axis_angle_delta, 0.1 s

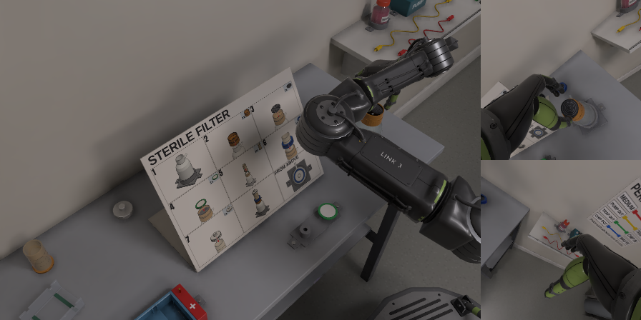R 520 -245 1111, 0 0 -100, 97 25 0, 96, tips 15 -12 123, 21 106 124, 4 106 125, -13 107 122, -28 104 102. L 482 120 984, 3 0 -100, -95 -30 -3, 54, tips 15 -12 125, 24 -81 125, 7 -81 125, -10 -40 66, -21 -39 59. Base. Camera -212 759 1792, 60 -24 -76, -38 -93 0

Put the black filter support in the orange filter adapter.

right position: 0.0 0.0 0.0
left position: -0.1 -0.3 -0.1; rotation: 0.01 0.01 1.00 21.5; gripper: 4.1; thumb: 0.0 -0.7 0.0; index: 0.0 0.9 0.0; middle: 0.0 0.9 0.0; ring: -0.1 0.0 0.0; little: 0.0 0.0 0.1
base: 0.0 0.0 0.0
